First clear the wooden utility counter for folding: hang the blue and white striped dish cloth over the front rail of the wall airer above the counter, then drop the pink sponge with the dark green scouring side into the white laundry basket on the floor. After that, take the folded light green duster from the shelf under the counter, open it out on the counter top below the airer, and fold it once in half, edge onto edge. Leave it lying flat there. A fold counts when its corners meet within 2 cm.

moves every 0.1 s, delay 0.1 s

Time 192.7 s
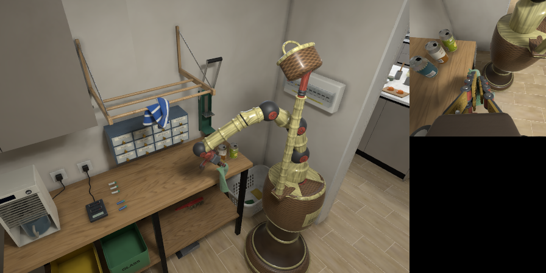C535 R530761550548577542566500425004e588662544

hold
hold
hold
hold
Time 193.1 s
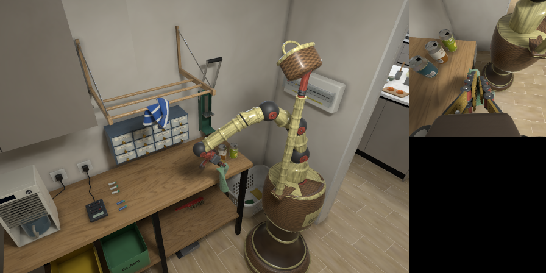C535 R530761550548577542566500425004e588662544

hold
hold
hold
R495494504500496500500
R486490510500491500500
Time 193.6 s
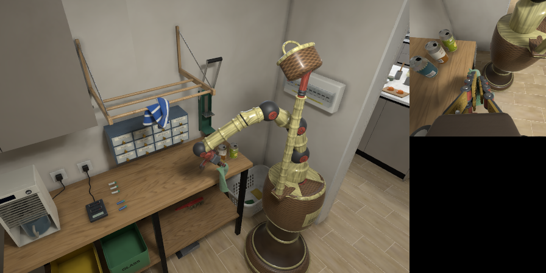C535 R529761550548577543567500426004e588662544

R479487515500487500500
R475485518501483500500
R473483520501481501500
R472482520500481501500
